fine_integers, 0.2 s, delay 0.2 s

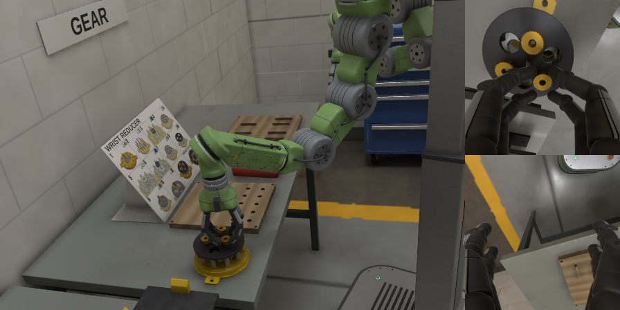R 377 -371 144, 0 0 -100, 0 100 0, 126, tips 18 -74 147, 18 74 147, -18 74 147, -18 -74 147. L 291 620 76, 0 0 -100, -83 -56 0, 14, tips 18 15 147, 18 -15 146, -18 -15 147, -18 15 147. Base. Camera -330 1333 761, 55 -71 -44, -82 -56 -14
37658,-37115,14431,-6,-31406,1,12610,1843,-7385,14667,1842,7366,14673,-1842,7367,14673,-1842,-7367,14672,29112,62041,7632,-27692,14778,55,1410,1843,1478,14658,1842,-1532,14639,-1842,-1520,14654,-1842,1533,14672,0,0,0

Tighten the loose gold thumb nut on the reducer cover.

37652,-37133,14430,-5,-31419,-12,12610,1843,-7381,14669,1842,7362,14675,-1842,7362,14675,-1842,-7362,14675,29113,61991,7306,-31430,700,41,1445,1836,1466,14657,1842,-1581,14605,-1842,-1573,14615,-1842,1570,14669,1,1,-2
